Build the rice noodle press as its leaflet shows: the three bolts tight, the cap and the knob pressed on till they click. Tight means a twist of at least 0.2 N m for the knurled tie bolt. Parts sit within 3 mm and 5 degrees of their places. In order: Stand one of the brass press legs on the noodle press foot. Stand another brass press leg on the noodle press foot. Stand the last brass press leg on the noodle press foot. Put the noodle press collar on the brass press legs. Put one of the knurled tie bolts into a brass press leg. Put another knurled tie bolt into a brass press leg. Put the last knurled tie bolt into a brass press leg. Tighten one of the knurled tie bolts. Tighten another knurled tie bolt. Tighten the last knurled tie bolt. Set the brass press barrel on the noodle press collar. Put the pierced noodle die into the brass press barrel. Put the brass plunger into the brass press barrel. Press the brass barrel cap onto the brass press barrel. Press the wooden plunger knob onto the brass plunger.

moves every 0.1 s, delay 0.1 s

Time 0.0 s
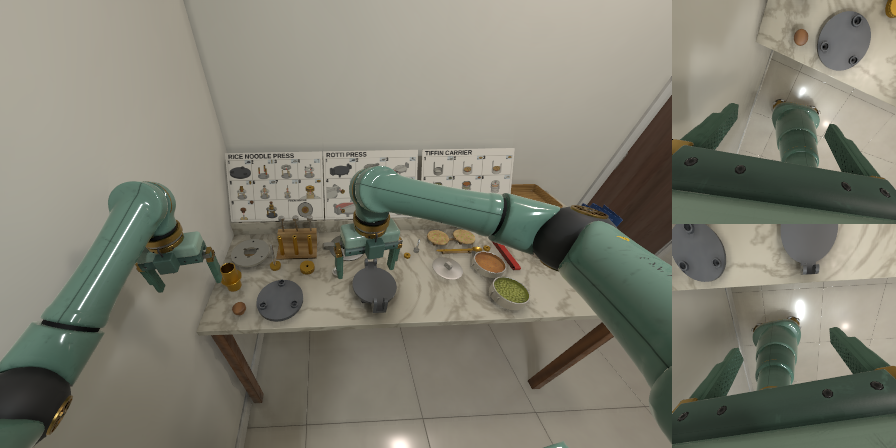C539 R517615345499600499597502523110e583561315 L419620336500600501598500521110e407588270 E488540

hold
E499511
E496535
E493566
E490586
E490586
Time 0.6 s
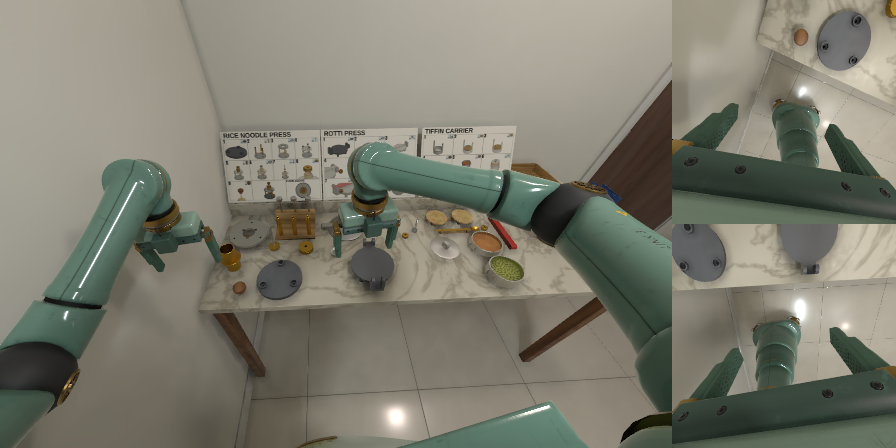C545 R515612346499600499597502525110e582559317 L418617336500600501597500522110e407585270 E487546

E493562
hold
hold
hold
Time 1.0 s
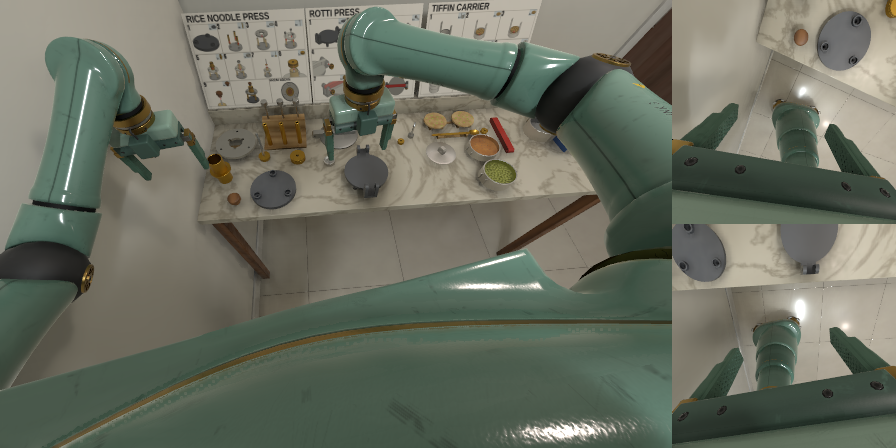C563 R511607351499600499596502528110e579553324 L414612338500600501597500526110e405580272 E485563

hold
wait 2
R500499499500500500460 L501504499
R501498499500499500460 L503509499e501503498
R501496500500498500460 L505517499e501505496
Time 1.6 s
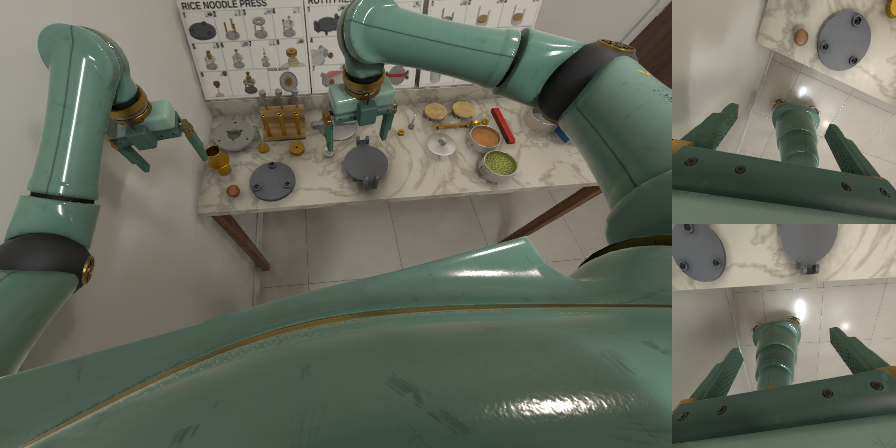C563 R511606352499600499596502528102e579553325 L414612338500600501597500526110e406580272 E485564

R501495500500497500469 L506524499e501507494
R502494500500496500500 L508532499
R503493500500496500500 L509536499
R503492500500496500500 L511539498
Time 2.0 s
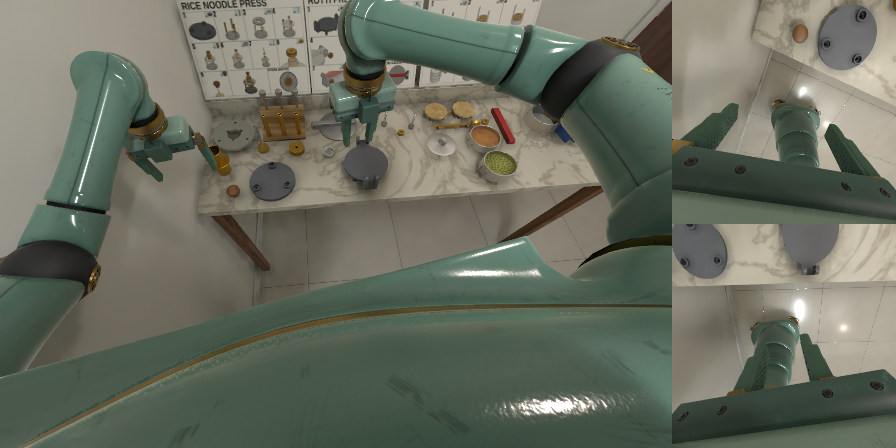C563 R512604352499600498595502532040e579552325 L417624338500600500597500526110e408584269 E485564

R502492500500495500500 L510539498
R502492500500495500500 L510539498
R502492500500496500500 L510539497
R502492500500496500500 L510538496
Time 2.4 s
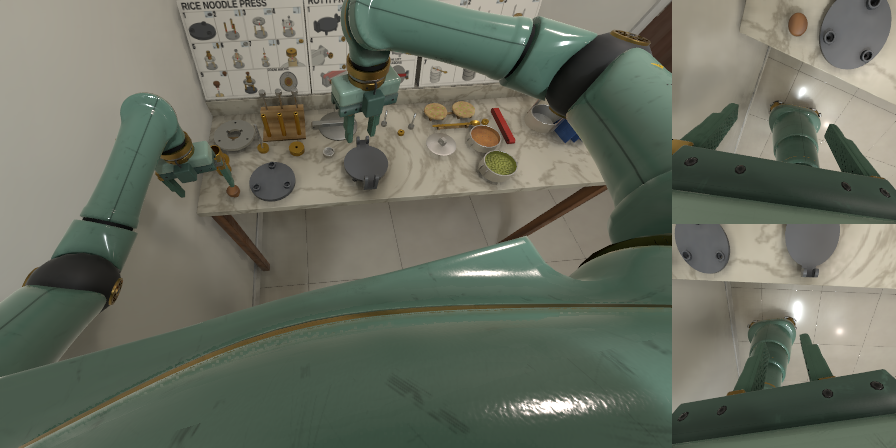C563 R513601352499600498592502538040e580550325 L421640337500600500597500526110e413589267 E485564

R502492500500496500500 L510537494
R502492501500495500500 L508537491
R502492501500495500500 L507539488
R502493500500496500500 L506539486
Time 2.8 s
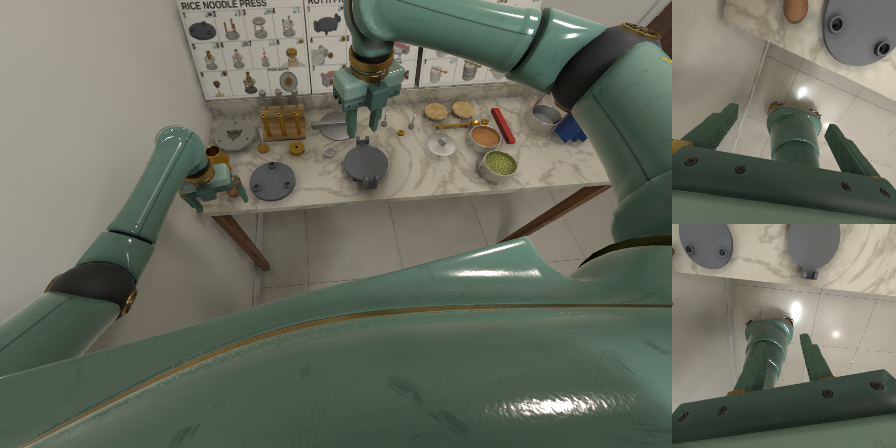C563 R513598352499600499590502544040e581549325 L424654335500600500597500526110e415592265 E485564

R502492499500496500500 L507539484
R502492500500496500500 L506536482
R502492500500495500500 L504534479
R502493500500495500500 L503533477
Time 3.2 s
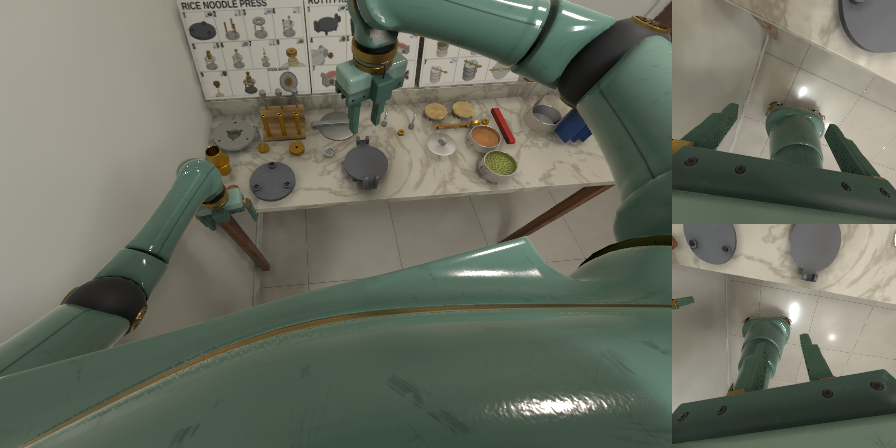C563 R514595352499600499587502549040e581547325 L427670329500600500597500526110e418596261 E485564

R501493500500496500500 L503529479
R501495501 L502518486
hold
hold
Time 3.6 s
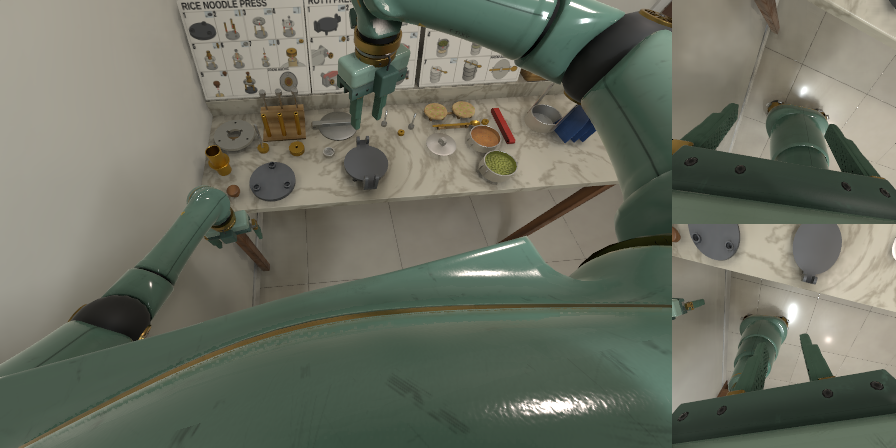C563 R515593353499600498584502554040e582546325 L428682321500600501597500526110e418599255 E485564

hold
R501497499500498500500 L501511488
R502494500500496500500 L502524477
R502492500500495500500 L503529471
